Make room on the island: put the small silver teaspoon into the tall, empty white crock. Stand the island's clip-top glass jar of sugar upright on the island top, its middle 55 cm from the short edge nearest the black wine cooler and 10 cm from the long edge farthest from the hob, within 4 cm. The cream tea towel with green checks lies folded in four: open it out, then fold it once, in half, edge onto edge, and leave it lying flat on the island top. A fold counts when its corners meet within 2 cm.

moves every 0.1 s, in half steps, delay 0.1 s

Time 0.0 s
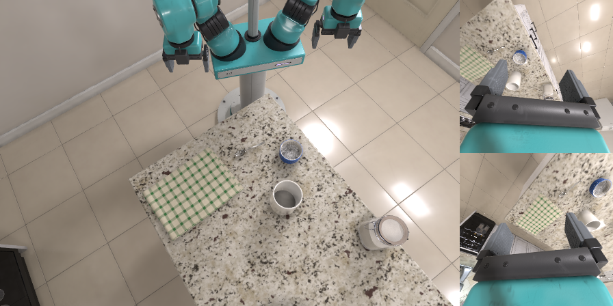C567 R458664390500600499600500494094 L565666408500600500600500494094

hold
R504506499499502501500
R513514496496508504478
R528532489491516508500
R544550482487526513465
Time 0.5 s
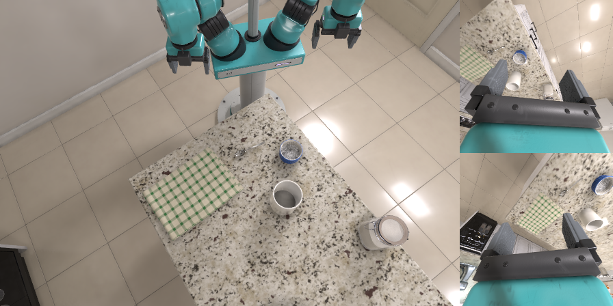C567 R460666390498600497599502490081 L565666408500600500600500494094

R560566475486534517500
R568576473483540520463
R571584473480542520500
R567584474479540518500
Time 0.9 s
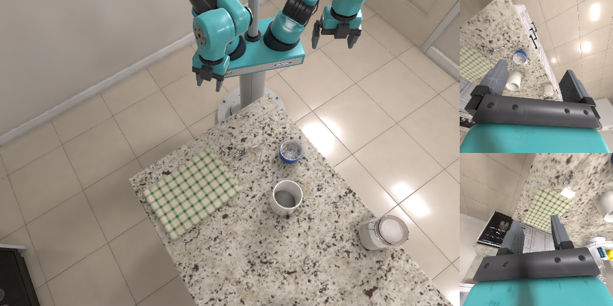C567 R473681384483598488592512463045 L565666408500600500600500494094

R561586477479534515500
R554590481480530514500
R545590484481526510500
R541590482483522508500
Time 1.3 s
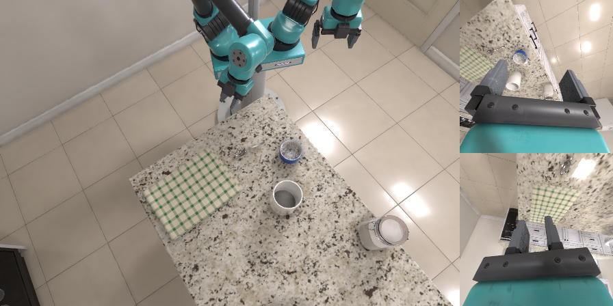C567 R486701379468593480578514439030 L565666408500600500600500494094

R538590485483520508500
R538590485482520507500
R538590485482520507500
R538592485483520508500
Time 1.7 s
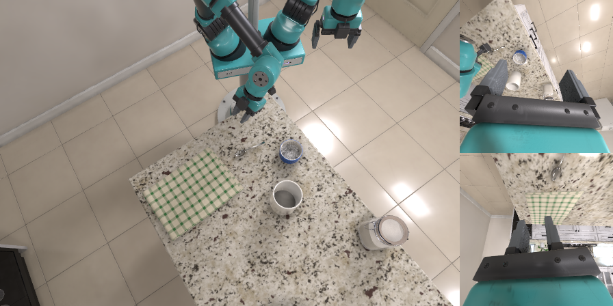C567 R495723375458587474565509424030 L565666408500600500600500494094

R538590485483520508500
R537588486483518505500
R536586485484516504500
R527576485489514505500
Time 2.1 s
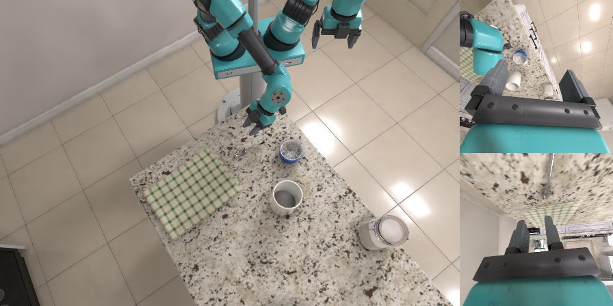C567 R503740373450582471554503416030 L565666408500600500600500494094

R520566483493510504500
R513556482496504501500
R509548483
R506540486
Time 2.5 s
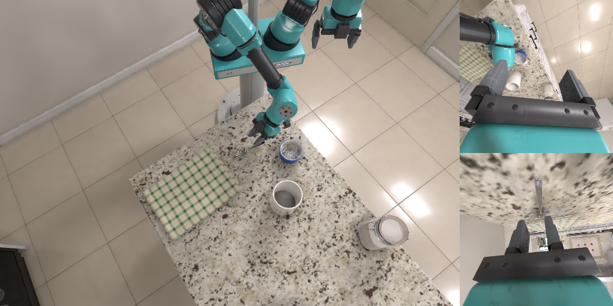C567 R506754369446579470549500413030 L565666408500600500600500494094

R504530490
R502520493
R501510496
hold
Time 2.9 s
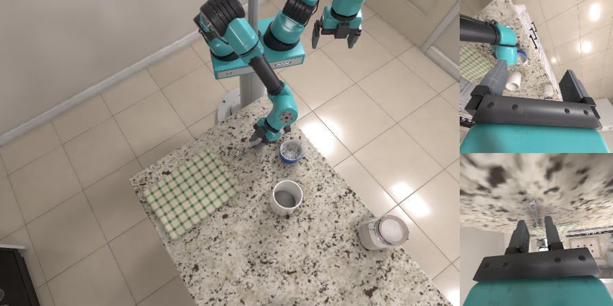C567 R507760367446579470549500413030 L565666408500600500600500494094

R500500500
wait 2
R500502500
R500508500
R500512500
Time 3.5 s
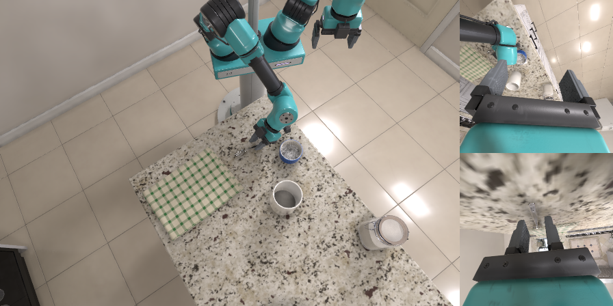C567 R507760367447579470549500413030 L565666408500600500600500494094

R500512500
R500512500
R500512500
R500512500
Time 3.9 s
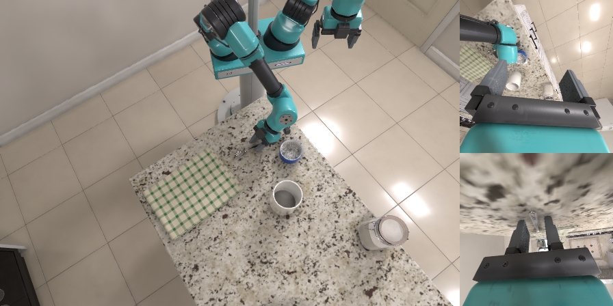C567 R507763367446579470549500413030 L565666408500600500600500494094

R500500500
hold
hold
hold
hold
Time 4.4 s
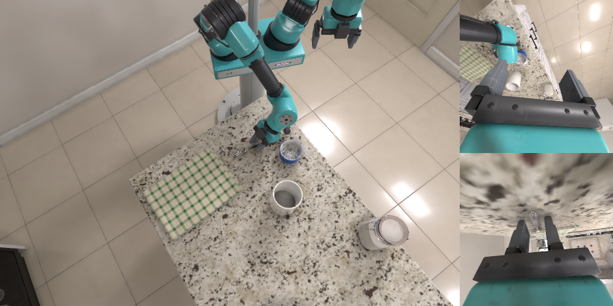C567 R507763367447579470549500413030 L565666408500600500600500494094

hold
R500502500500500500488
R500502500500500500479
hold
hold
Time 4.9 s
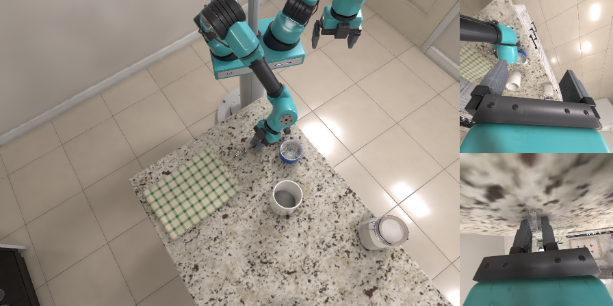C567 R508763366447579469549500413015 L565666408500600500600500494094

hold
R499502501500500500491
hold
hold
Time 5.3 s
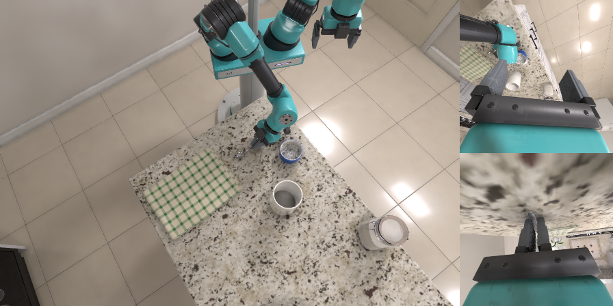C567 R507763367447579469549499413007 L565666408500600500600500494094

hold
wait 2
R499494504
R496482510
R494462517
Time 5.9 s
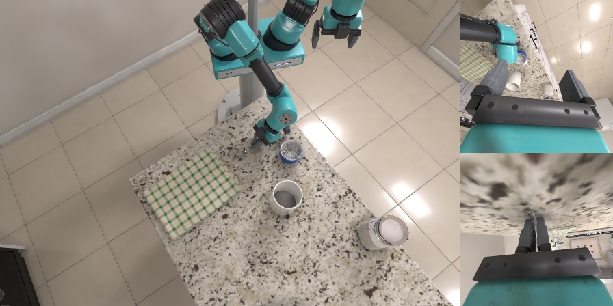C567 R507762367447579470549500413007 L565666408500600500600500494094

R494446520500502497500
R498432513500508492500
R504422499497514486500
R513420476496522476500
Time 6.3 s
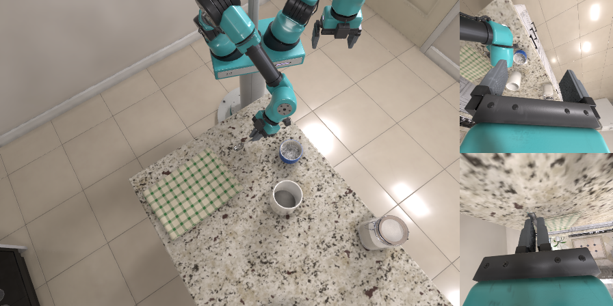C567 R507747370450582471544496411007 L565666408500600500600500494094

R520422455495528466500
R526422441494532459500
R529422435494534456500
R532422433494534456500
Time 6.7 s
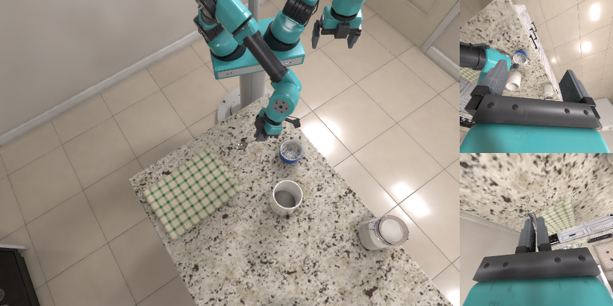C567 R512730358470593477519483403007 L565666408500600500600500494094

R532422433492534457500
R531420431494536456500
R531424428494536456500
R532436427494534456500
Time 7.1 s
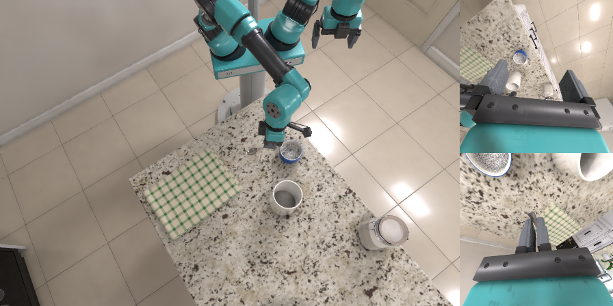C567 R519713343496597477486477404007 L565666408500600499600500494094

R535450424492534455500
R534470420492536455500
R535488416494536456500
R537500414492534457500
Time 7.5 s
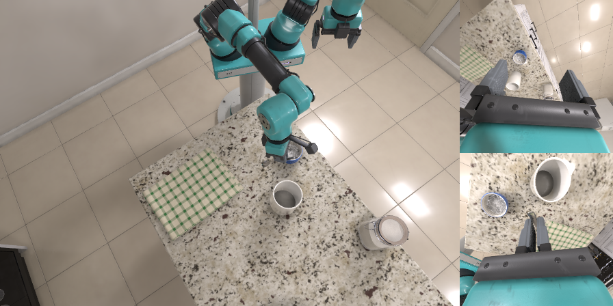C567 R525705329518594472458482411007 L565666408500600499600500494094

R537506414491534456500
R531506420494534459500
R526506432495528466500
R519504451493520476500
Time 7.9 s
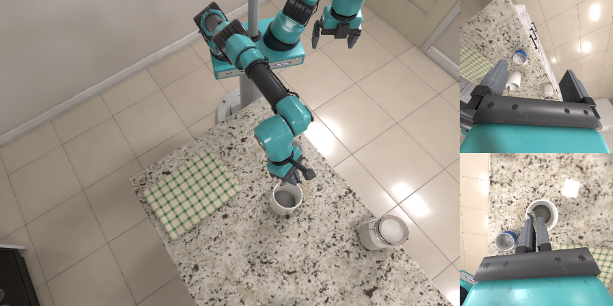C567 R533706310539583459432496427007 L565666408500600499600500494094

R512504469496512484500
R507500487499506493500
hold
hold
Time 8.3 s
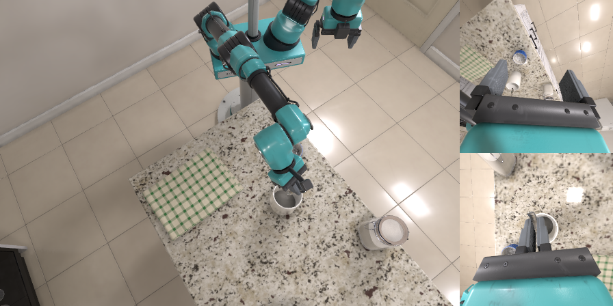C567 R535706306542579456427500431007 L565666408500600500600500494094

hold
R500508500
R500518500
R499534499
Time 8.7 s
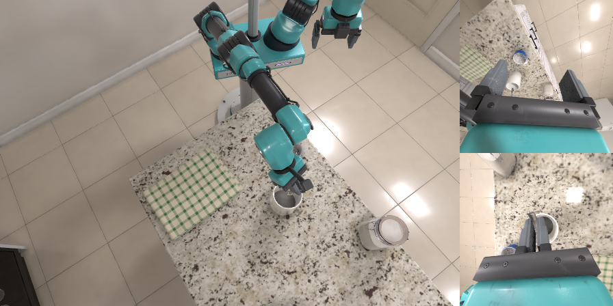C567 R535708306542579456427500431007 L565666408500600500600500494094

R499548499
R500560500
R499566501
R499568501
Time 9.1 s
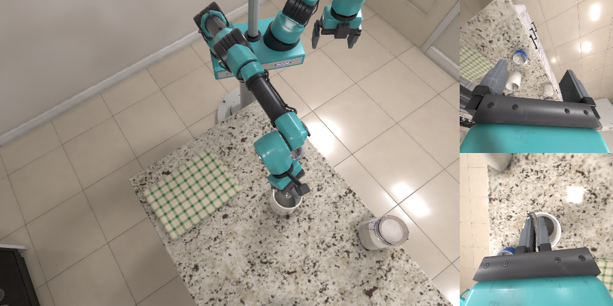C567 R535720305542579455427500431007 L565666408500600500600500494094

R500562500
R500552500
R500544500
R500538500
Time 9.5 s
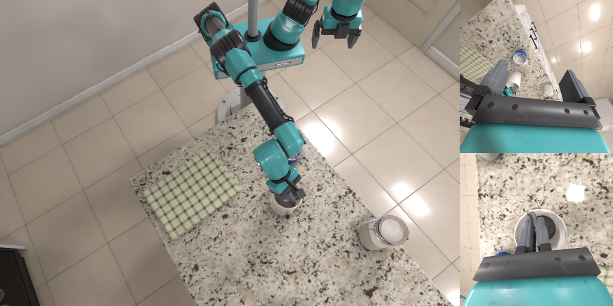C567 R535732305542579455427500431007 L565666408500600500600500494094

R500532500
R499522501
R499514501500500500515
R500506500500500500513
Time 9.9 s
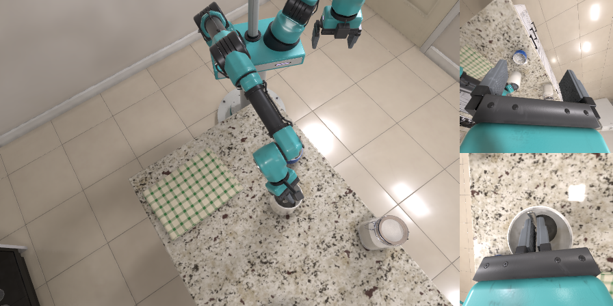C567 R534737306542579455427500431008 L565666408500600500600500494094

hold
hold
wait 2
R497492503
R494484506 L501502499
